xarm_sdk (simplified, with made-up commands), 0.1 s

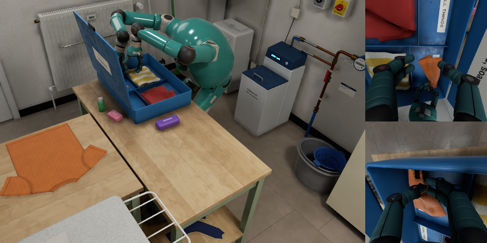R 588 -74 857, 38 0 -93, -93 0 -38, 0, tips 0 -7 143, 12 7 144, -12 6 144. L 548 109 961, 21 0 -98, 98 0 21, 47, tips 0 33 145, 12 -31 147, -12 -31 147. Base. Camera 1241 1551 1925, -45 -62 -64, -82 56 4
right.set_servo_cartesian([588.2, -74.2, 857.3, -157.8, 0.2, -89.9])
right.set_gripper_position(0)
right.move_thumb(0.0, -7.1, 142.7)
right.move_index(11.5, 6.6, 144.0)
right.move_middle(-11.5, 6.2, 144.1)
left.set_servo_cartesian([547.7, 109.0, 961.3, 168.0, -0.1, 89.9])
left.set_gripper_position(316)
left.move_thumb(0.0, 32.7, 145.4)
left.move_index(11.5, -31.2, 146.7)
left.move_middle(-11.5, -31.4, 146.5)
base.move(0.0, 0.0, 0.0)

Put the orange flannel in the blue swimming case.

right.set_servo_cartesian([581.8, -77.1, 851.1, -161.7, -0.1, -89.9])
right.set_gripper_position(4)
right.move_thumb(0.0, 16.8, 127.1)
right.move_index(11.5, -12.8, 133.6)
right.move_middle(-11.5, -12.4, 134.3)
left.set_servo_cartesian([547.7, 108.9, 961.3, 168.0, -0.1, 89.9])
left.set_gripper_position(318)
left.move_thumb(0.0, 32.8, 145.4)
left.move_index(11.5, -31.4, 146.7)
left.move_middle(-11.5, -31.6, 146.5)
base.move(0.0, 0.1, 0.0)
